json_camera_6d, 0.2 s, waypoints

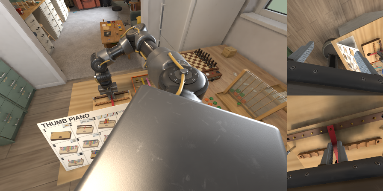R -226 14 774, 0 62 79, 97 -20 16, 13. L -568 88 208, 0 62 79, 41 -72 56, 110. Head -66 52. Camera 1468, 0 -62 -79
{"right": {"position": [-0.226, 0.014, 0.774], "rotation": [-0.258, -0.760, 0.596, 0.966, -0.202, 0.160], "gripper": 0.013}, "left": {"position": [-0.568, 0.088, 0.208], "rotation": [-0.914, -0.319, 0.250, 0.406, -0.719, 0.564], "gripper": 0.110}, "head": [-1.153, 0.906]}

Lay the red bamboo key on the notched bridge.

{"right": {"position": [-0.225, 0.015, 0.774], "rotation": [-0.255, -0.761, 0.597, 0.967, -0.200, 0.159], "gripper": 0.000}, "left": {"position": [-0.568, 0.088, 0.208], "rotation": [-0.914, -0.320, 0.250, 0.406, -0.719, 0.564], "gripper": 0.110}, "head": [-1.151, 0.906]}
